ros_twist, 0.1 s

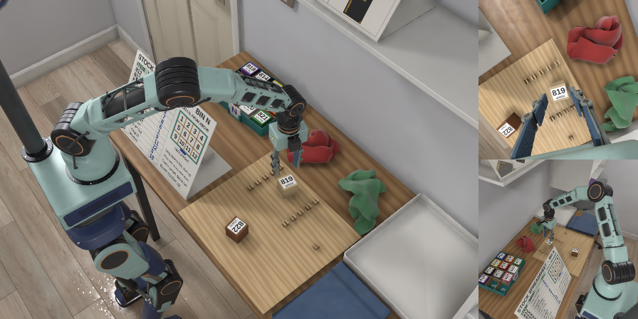R 522 -246 931, 0 0 -100, 98 -20 0, 53. Base. Camera -92 -991 2251, 31 51 -80, 83 -56 -4

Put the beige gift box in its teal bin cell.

twist: {linear: {x: -0.009, y: -0.037, z: -0.071}, angular: {x: -0.03, y: -0.01, z: 0.12}}
gripper: {position: 0.053}
cmd_vel: {linear: {x: 0.000, y: 0.000}, angular: {z: 0.00}}
